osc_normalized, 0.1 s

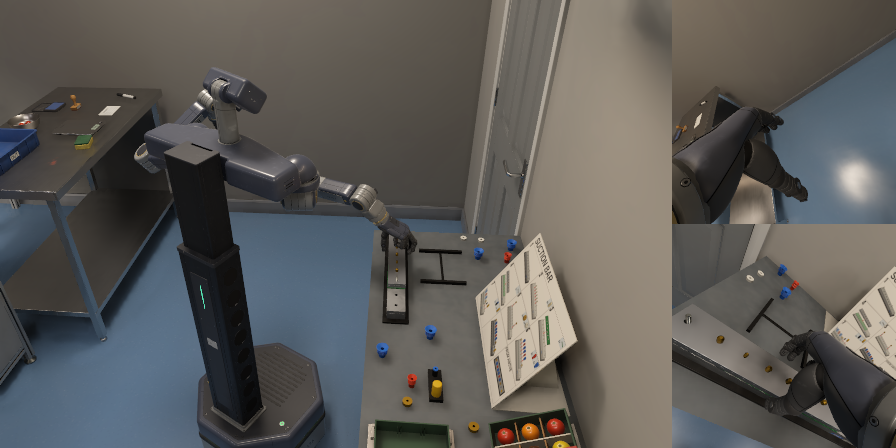R 330 -416 923, 2 0 -100, 49 -87 1, 69, tips 15 4 125, 24 88 126, 6 88 126, -10 41 62, -22 39 57. L 426 451 1071, 0 -1 -100, -82 -57 0, 96, tips 15 12 123, 21 -106 124, 4 -106 125, -13 -107 122, -28 -104 102. Base. Camera -975 -1102 2023, 67 48 -56, 57 -82 -2

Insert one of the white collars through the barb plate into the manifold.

[0.000, 0.000, 0.058, 0.000, 0.000, 0.000, -0.43, 0.000, 0.000, 0.000, 0.000, 0.000, 0.000, 0.000, 0.000, 0.000, 0.000, -0.001, 0.006, 0.000, 0.000, 0.000, 0.000, 0.000, 0.000, 0.000, 0.000, 0.000, -1.00, 0.000, 0.000, 0.000, 0.000, 0.000, 0.000, 0.000, 0.000, 0.000, 0.000, 0.000, 0.000, 0.000, 0.000, 0.000, 0.000, 0.000, 0.000]
